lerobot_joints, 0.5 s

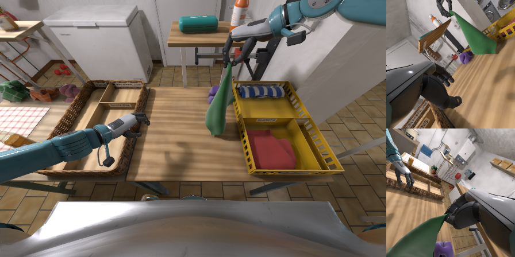R joints 119 46 -109 97 124 -39 -18, 528 -118 341, 3 22 -97, 53 82 21, 0, tips 14 46 122, 21 55 125, 4 49 122. L joints 27 76 -57 131 2 -23 62, 413 208 133, 35 -25 -90, -74 52 -43, 41, tips 15 -19 124, 21 -75 125, 4 -75 125. Torso joints 339. Base. Head 0 57. Camera 127 0 581, 54 0 -84, 0 -100 0
{"right_j1.pos": 119.0, "right_j2.pos": 46.5, "right_j3.pos": -109.4, "right_j4.pos": 97.0, "right_j5.pos": 123.9, "right_j6.pos": -39.3, "right_j7.pos": -17.8, "right_grip.pos": 0, "right_thumb_x.pos": 14.4, "right_thumb_y.pos": 45.5, "right_thumb_z.pos": 121.8, "right_index_x.pos": 20.8, "right_index_y.pos": 55.0, "right_index_z.pos": 124.8, "right_middle_x.pos": 3.9, "right_middle_y.pos": 49.0, "right_middle_z.pos": 122.5, "left_j1.pos": 27.3, "left_j2.pos": 75.8, "left_j3.pos": -56.8, "left_j4.pos": 131.4, "left_j5.pos": 2.2, "left_j6.pos": -22.6, "left_j7.pos": 61.5, "left_grip.pos": 42, "left_thumb_x.pos": 14.7, "left_thumb_y.pos": -19.1, "left_thumb_z.pos": 124.0, "left_index_x.pos": 21.2, "left_index_y.pos": -74.6, "left_index_z.pos": 125.0, "left_middle_x.pos": 3.7, "left_middle_y.pos": -74.6, "left_middle_z.pos": 125.3, "t1.pos": 339.2, "forward.pos": 0.0, "left.pos": 0.0, "turn_left.pos": 0.0, "pan.pos": 0.0, "tilt.pos": 57.3}

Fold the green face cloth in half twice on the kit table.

{"right_j1.pos": 119.0, "right_j2.pos": 46.5, "right_j3.pos": -109.4, "right_j4.pos": 97.0, "right_j5.pos": 123.9, "right_j6.pos": -39.4, "right_j7.pos": -17.8, "right_grip.pos": 0, "right_thumb_x.pos": 17.8, "right_thumb_y.pos": 63.5, "right_thumb_z.pos": 113.1, "right_index_x.pos": 19.8, "right_index_y.pos": 39.3, "right_index_z.pos": 117.8, "right_middle_x.pos": 4.3, "right_middle_y.pos": 45.7, "right_middle_z.pos": 120.7, "left_j1.pos": 27.3, "left_j2.pos": 75.8, "left_j3.pos": -56.8, "left_j4.pos": 131.4, "left_j5.pos": 2.2, "left_j6.pos": -22.6, "left_j7.pos": 61.6, "left_grip.pos": 42, "left_thumb_x.pos": 14.8, "left_thumb_y.pos": -19.0, "left_thumb_z.pos": 124.1, "left_index_x.pos": 21.2, "left_index_y.pos": -73.8, "left_index_z.pos": 125.0, "left_middle_x.pos": 3.7, "left_middle_y.pos": -74.7, "left_middle_z.pos": 125.2, "t1.pos": 339.2, "forward.pos": 0.0, "left.pos": -0.1, "turn_left.pos": 0.0, "pan.pos": 0.1, "tilt.pos": 57.3}
